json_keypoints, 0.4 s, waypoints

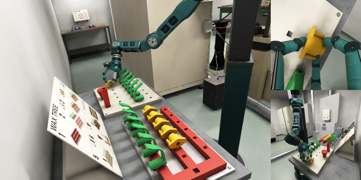R 617 146 906, 33 31 -89, 72 -69 3, 36, tips 0 -28 152, 22 13 151, -22 13 151. Base. Camera -58 1035 1369, 43 -78 -44, -90 -43 -13
{"arm": {"points": [577.4, 108.8, 1012.6, 597.2, 165.2, 904.8, 637.2, 126.6, 906.3], "thumb": [0.0, -27.9, 151.8], "index": [21.9, 12.7, 151.4], "middle": [-21.8, 12.6, 151.5]}, "base": [0.0, 0.0, 0.000]}

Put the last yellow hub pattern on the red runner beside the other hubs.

{"arm": {"points": [578.2, 107.5, 1012.5, 604.1, 157.8, 904.9, 631.6, 131.2, 905.9], "thumb": [0.0, -5.7, 142.1], "index": [-2.3, -1.9, 137.6], "middle": [1.8, -1.6, 137.8]}, "base": [-0.2, 0.0, 0.000]}
